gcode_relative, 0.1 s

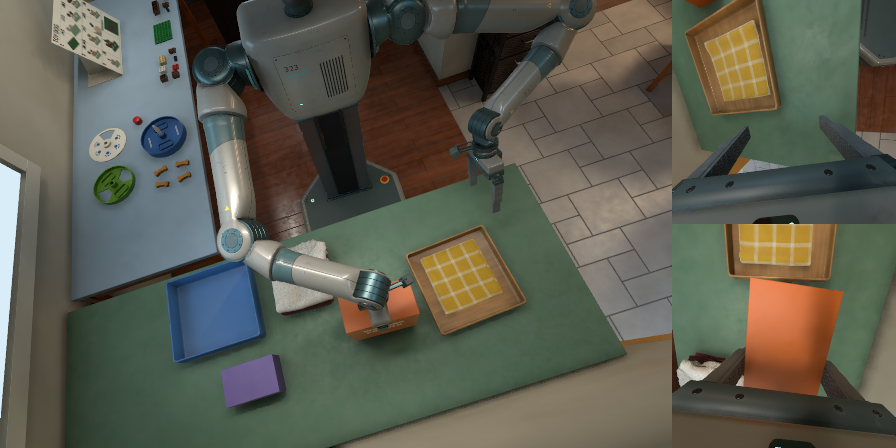R 684 -14 187, 0 0 -100, 100 0 0, 100. L 420 404 138, 38 3 -93, -92 -7 -38, 128. Base. Camera 865 -5 1244, -40 -5 -91, 23 96 -16

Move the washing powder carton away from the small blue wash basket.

T1 G91 G1 X-0.3 Y-0.2 Z-1.3 A0.0 B0.0 C0.0 S90.0
